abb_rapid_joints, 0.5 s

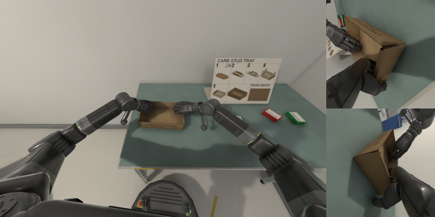R joints 50 31 -58 88 67 -45 -63, 559 -61 19, 56 6 -83, -4 100 4, 56, tips 15 11 124, 21 82 126, 4 82 126, -12 83 121, -28 84 109. L joints 45 41 -51 99 48 -59 -63, 556 187 29, 66 28 -70, -3 94 34, 30, tips 16 -29 124, 20 -78 125, 4 -70 125, -13 -69 122, -28 -97 106. Torso joints 282. Base. Head 6 46. Camera 94 10 571, 66 8 -75, 11 -99 0
T_ROB_R: MoveAbsJ [50.0,31.4,-57.8,88.4,67.0,-45.2,-62.8], vmax, fine, tool0;
T_ROB_R: g_MoveTo 56.1;
T_ROB_R: Set_thumb [15.2,11.1,124.3];
T_ROB_R: Set_index [21.0,82.0,125.7];
T_ROB_R: Set_middle [4.4,82.4,125.6];
T_ROB_R: Set_ring [-12.5,83.1,121.4];
T_ROB_R: Set_little [-27.6,84.5,109.2];
T_ROB_L: MoveAbsJ [45.2,40.8,-51.1,99.5,47.7,-58.6,-63.0], vmax, fine, tool0;
T_ROB_L: g_MoveTo 29.6;
T_ROB_L: Set_thumb [16.2,-29.5,124.3];
T_ROB_L: Set_index [20.2,-77.8,124.8];
T_ROB_L: Set_middle [4.0,-70.4,125.3];
T_ROB_L: Set_ring [-13.3,-69.2,121.5];
T_ROB_L: Set_little [-28.2,-97.5,105.9];
Set_torso [282.2];
Set_base [0.0,0.0,0.0];
Set_head [6.3,45.7];

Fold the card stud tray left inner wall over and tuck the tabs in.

T_ROB_R: MoveAbsJ [49.9,31.0,-58.9,87.4,65.8,-46.1,-62.8], vmax, fine, tool0;
T_ROB_R: g_MoveTo 54.0;
T_ROB_R: Set_thumb [15.3,11.6,124.3];
T_ROB_R: Set_index [25.9,77.2,126.1];
T_ROB_R: Set_middle [4.4,83.0,125.6];
T_ROB_R: Set_ring [-12.4,84.0,121.7];
T_ROB_R: Set_little [-28.1,84.0,109.2];
T_ROB_L: MoveAbsJ [45.2,40.7,-51.1,99.3,48.0,-58.6,-63.2], vmax, fine, tool0;
T_ROB_L: g_MoveTo 0.4;
T_ROB_L: Set_thumb [20.7,-64.9,109.6];
T_ROB_L: Set_index [22.3,-71.8,125.8];
T_ROB_L: Set_middle [4.8,-55.6,119.0];
T_ROB_L: Set_ring [-11.7,-46.2,111.1];
T_ROB_L: Set_little [-28.0,-97.1,105.6];
Set_base [-0.1,0.0,0.0];
